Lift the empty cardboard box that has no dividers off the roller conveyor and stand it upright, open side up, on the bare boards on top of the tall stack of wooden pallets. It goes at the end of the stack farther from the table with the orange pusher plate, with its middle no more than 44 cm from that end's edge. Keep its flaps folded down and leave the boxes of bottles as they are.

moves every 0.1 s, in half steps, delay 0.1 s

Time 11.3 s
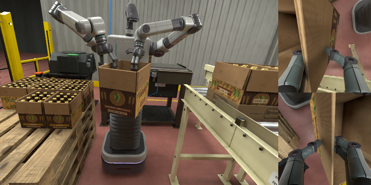C520 R464536448534594495590467471013t500485645i512515646m488515646e371460507 L497540471490594468528533590001t500509645i512492646m488492646e590460515

R501516503t500505500i500495500m500495500
Rt500505500i500495500m500495500
Rt500500501i500495500m500495500
Rt500504498i500496498m500496498
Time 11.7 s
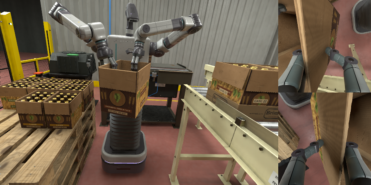C520 R464541448534594495590466471005t500489646i512511647m488511647e371461506 L497540472490594468528533590001t500509645i512492646m488492646e590460515

Rt500513493i500490495m500490495
Rt500521488i500485492m500485492
Rt500521488i500484492m500484492 L502496501t500486493i500514493m500514493
Lt500495498i500505498m500505498
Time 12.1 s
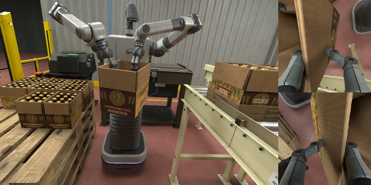C520 R464541448534594495590466471001t500491645i512509646m488509646e371461506 L497540471490594468528533590001t500509645i512492646m488491646e590460515

L501494503t500501500i500499500m500499500
L501492503t500501500
L501488503t500501500i500498500m500498500
L501480503500500500500t500501500i500498500m500498500
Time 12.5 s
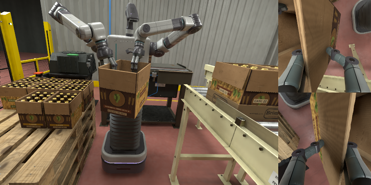C520 R464541448533594495590467471001t500491644i512509646m488509646e371461506 L497539471490594468528533590005t500512645i512490647m488490647e590460516

L501470503t500505500i500494500m500493500
L501454503t500513500i500488500m500488500e507496508
R498496504 L501436503t500517500i500484500m500484500e508494511
R486502504 L501418503t500518500i500482500m500482500e506486517
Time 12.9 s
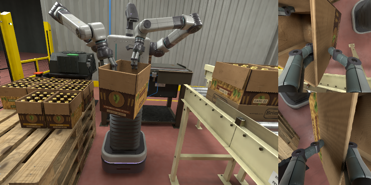C520 R464541448533594495590467471001t500491644i512509646m488509646e371461506 L497532471490594468528533590021t500520645i512482647m488482647e591459517

R469512506 L500412504t500516500i500482500m500483500e501482519
R445524508498506499500 L498414504e498484515
R426532509498512499500e446528527 L498430504
R410540510498520499500 L499444502
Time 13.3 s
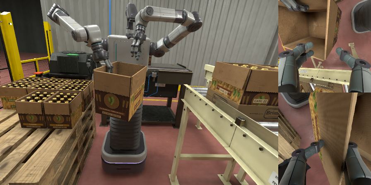C520 R458545449533594494589467470001t500491644i512509646m488509646e367463508 L498517471490594468528533590055t500537645i512465647m488465647e592456521

R405544511500526500500 L499462502
R404546513500530500500 L501480503
R402546512499530502500e444532551
R402546512497530501500
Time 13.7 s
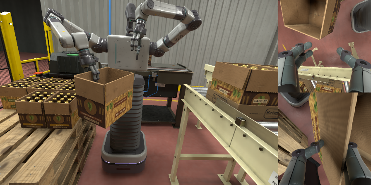C520 R435556450531594488582467452001t500491644i512509646m488509646e354468517 L497508471490594468528533590059t500539645i512462647m488463647e591454523

R403546510499530502500
R403546510499532502500
R402546512499532502500e456544555
R404544513497530501500
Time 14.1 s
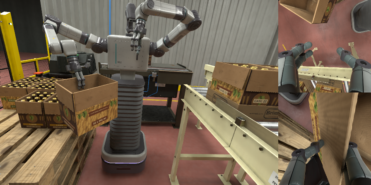C520 R417565451527595482571468438001t500491644i512509646m488509646e344476529 L497508471490594468528533590059t500539645i512462647m488463647e591454523

R402546512497530501500
R402546512499532502500
R403544510499530502500
R403546510499530502500e479554550
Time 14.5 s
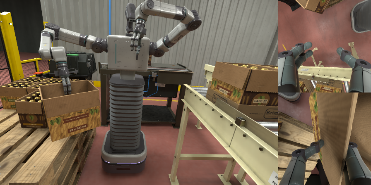C520 R393577453521595475554468422001t500491644i512509646m488509646e335487541 L497508472490594468528533590059t500539645i512462647m488463647e591454523

R407546510499530502500e490510538
R402546512498532504500
R404544513498530504500e506458510
R405542511496530503500e509462496
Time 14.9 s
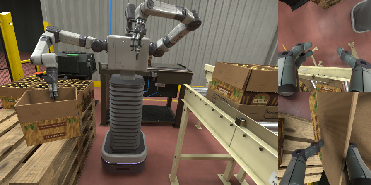C520 R372588454514595471536468412001t500491644i512509646m488509646e333492549 L497508471490594468528533590059t500539645i512462647m488463647e592454523

R403544510497530501500e508474490
R400548511497532501500e505486491
R402548512496530503500e502502488
R406552509496524503500e494526499
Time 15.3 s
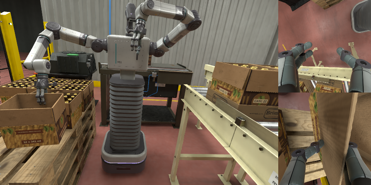C520 R352598456506595468516468407001t500491644i512509646m488509646e334485548 L497508471490594468528533590059t500539645i512462647m488463647e591454523

R410558510497518501500
R422570509497510501500
R433578509499504502500
R450582507
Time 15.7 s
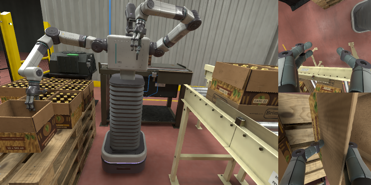C520 R334612457502594467506467406001t500491644i512509646m488509646e332495549 L497508471490594468528533590059t500539645i512462647m488463647e592454523

R468580505
R485564503 L504498502
R496544503
R502528501t500519490i500483492m500483492
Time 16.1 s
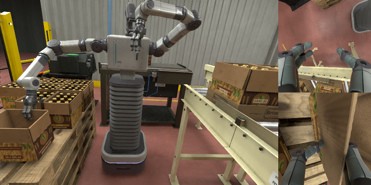C520 R327629458502595468506468405001t500491644i512509646m488509646e331517553 L497508471490594468528533590059t500539645i512462647m488463647e592454523

R504522502
R502510501
R502500501
hold
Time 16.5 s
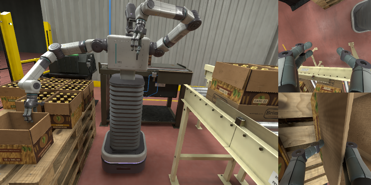C520 R327633457502594467506467406001t500491644i512509646m488509646e332524554 L497508471490594468528533590059t500539645i512462647m488463647e592454523

hold
hold
hold
R504496502
L504496505
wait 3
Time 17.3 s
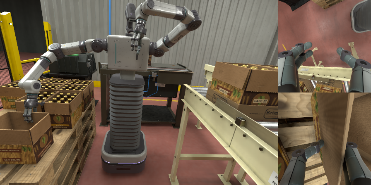C520 R327633457501594467506467406001t500491644i512509646m488509646e332524554 L497508472490594468528533590059t500539645i512462647m488463647e592454523

R504494502t500510496i500491497m500491497
R504492502t500501500i500499500m500499500
R501490503t500499500i500501500m500501500
R501486503t500499499i500501499m500502499
R502474501t500498499i500502499m500502499
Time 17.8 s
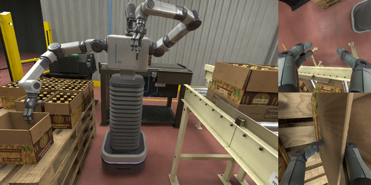C520 R328632458502594467506467406004t500490645i512511647m488510647e332523554 L497508472490594468528533590059t500539645i512462647m488463647e592454523

R502458501t500498499i500502499m500502499
R499434502t500491500i500509500m500508500
R501414503t500484500i500514500m500513500
R502396501t500479501i500518501m500518501
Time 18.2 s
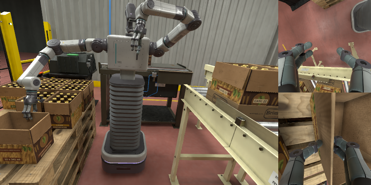C520 R328625458501594467506467406011t500486645i512514646m488513646e331513552 L497508472490594468528533590059t500539645i512462647m488463647e592454523

R504392502t500485501i500515501m500516501
R501394503
R500404504m500505500
R500426504
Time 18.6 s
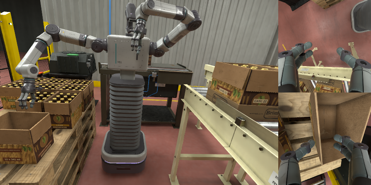C520 R328604457501594467506467406047t500467646i512531647m488531647e333488549 L498508471490594468528533590059t500539645i512462647m488463647e592454523

R503450504 L501498503
R504474502
R502488501
hold
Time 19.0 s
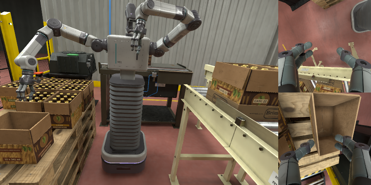C520 R328593458501594467506467406049t500466646i512533647m488533647e335479551 L497508472490594468528533590059t500539645i512462647m488463647e592454523

hold
hold
hold
hold
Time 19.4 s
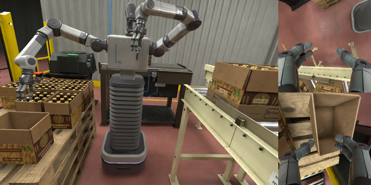C520 R328593458502594467506467406050t500466646i512533647m488533647e335479551 L497508471490594468528533590059t500539645i512462647m488463647e592454523

hold
hold
hold
hold
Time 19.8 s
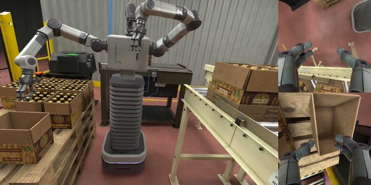C520 R328593458502594467506467406050t500466646i512533647m488533647e335479551 L497508472490594468528533590059t500539645i512462647m488463647e592454523

done
